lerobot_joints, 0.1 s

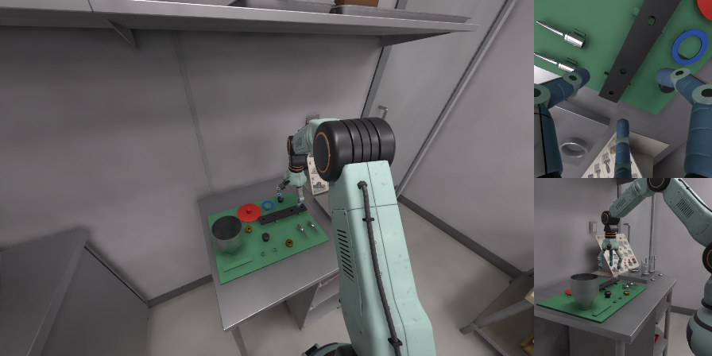R joints 24 30 84 3 59 -16, 501 -220 121, -1 0 -100, 99 -17 -1, 84, tips 0 -50 147, 43 25 147, -43 25 147. Torso joints 280. Base. Camera 48 168 665, 70 -39 -60, -49 -87 0
{"j1.pos": 23.5, "j2.pos": 30.2, "j3.pos": 84.4, "j4.pos": 3.4, "j5.pos": 58.8, "j6.pos": -15.5, "grip.pos": 59, "thumb_x.pos": 0.0, "thumb_y.pos": -49.9, "thumb_z.pos": 146.8, "index_x.pos": 42.8, "index_y.pos": 25.1, "index_z.pos": 146.9, "middle_x.pos": -43.4, "middle_y.pos": 24.6, "middle_z.pos": 146.7, "t1.pos": 280.0, "forward.pos": 0.0, "left.pos": 0.0, "turn_left.pos": 0.0}

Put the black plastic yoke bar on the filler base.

{"j1.pos": 21.4, "j2.pos": 32.3, "j3.pos": 84.7, "j4.pos": 3.1, "j5.pos": 56.3, "j6.pos": -15.4, "grip.pos": 59, "thumb_x.pos": 0.0, "thumb_y.pos": -50.1, "thumb_z.pos": 146.8, "index_x.pos": 43.0, "index_y.pos": 25.4, "index_z.pos": 146.9, "middle_x.pos": -43.7, "middle_y.pos": 24.7, "middle_z.pos": 146.7, "t1.pos": 280.0, "forward.pos": -0.1, "left.pos": -0.2, "turn_left.pos": 0.0}
